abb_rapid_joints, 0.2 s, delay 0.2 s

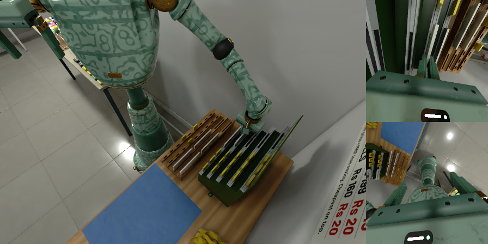R joints 122 25 -93 106 -96 112 -136, 342 -64 714, 0 0 -100, 0 -100 0, 110. L joints -2 48 7 67 77 -93 -36, 293 599 247, 0 0 -100, -67 -74 0, 5. Torso joints 711. Base. Camera 728 337 959, -57 -4 -82, -3 100 -3
T_ROB_R: MoveAbsJ [122.0,24.5,-93.2,106.0,-96.0,112.2,-135.6], vmax, fine, tool0;
T_ROB_R: g_MoveTo 110.0;
T_ROB_L: MoveAbsJ [-1.8,47.6,6.9,67.0,76.7,-92.8,-36.1], vmax, fine, tool0;
T_ROB_L: g_MoveTo 4.8;
Set_torso [711.4];
Set_base [0.0,0.0,0.0];

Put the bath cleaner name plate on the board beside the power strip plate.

T_ROB_L: MoveAbsJ [-1.5,47.1,6.5,65.9,75.6,-91.5,-37.1], vmax, fine, tool0;
T_ROB_L: g_MoveTo 0.0;
Set_base [0.1,0.0,0.0];
